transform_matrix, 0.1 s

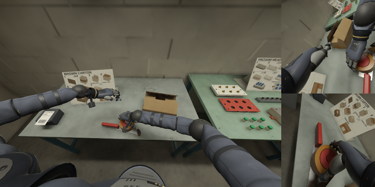R 440 172 823, 0 0 -100, 45 89 0, 96, tips 15 -18 120, 21 114 119, 4 103 125, -13 102 122, -28 100 105. L 505 270 985, 12 -12 -98, -69 70 -17, 0, tips 64 -96 80, 23 -80 105, 4 -84 111, -14 -78 106, -31 -69 91. Base. Head 9 47. Camera 129 13 1513, 67 11 -73, 16 -99 0
right matrix: -0.891 0.454 0.003 0.440 0.454 0.891 0.001 0.172 -0.003 0.002 -1.000 0.823; gripper: 0.096; thumb: 0.015 -0.018 0.120; index: 0.021 0.114 0.119; middle: 0.004 0.103 0.125; ring: -0.013 0.102 0.122; little: -0.028 0.100 0.105
left matrix: -0.709 -0.695 0.123 0.505 -0.705 0.698 -0.123 0.270 -0.001 -0.174 -0.985 0.985; gripper: 0.000; thumb: 0.064 -0.096 0.080; index: 0.023 -0.080 0.105; middle: 0.004 -0.084 0.111; ring: -0.014 -0.078 0.106; little: -0.031 -0.069 0.091
base: 0.000 0.000 0.000
head: 0.158 0.820

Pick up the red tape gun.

right matrix: -0.891 0.453 0.002 0.439 0.453 0.891 -0.001 0.172 -0.002 0.000 -1.000 0.823; thumb: 0.015 -0.007 0.123; index: 0.021 0.109 0.121; middle: 0.004 0.101 0.125; ring: -0.013 0.099 0.122; little: -0.028 0.099 0.105
left index: 0.023 -0.081 0.105
